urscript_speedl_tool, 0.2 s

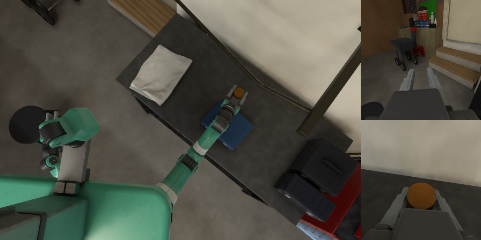R 288 1004 335, 51 41 76, 83 0 -56, 53. L -635 1009 217, -20 22 95, 98 0 20, 28. Base. Camera 1139, -1 98 19, 100 1 0

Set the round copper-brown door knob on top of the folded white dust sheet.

speedl(in_tool([0.000, -0.238, 0.007, 0.23, -0.03, -0.10]), a=5) # right
rq_move(118) # right
speedl(in_tool([0.000, 0.000, 0.000, 0.00, 0.00, 0.00]), a=5) # left
rq_move(167) # left
set_base([0.000, 0.000, 0.00])
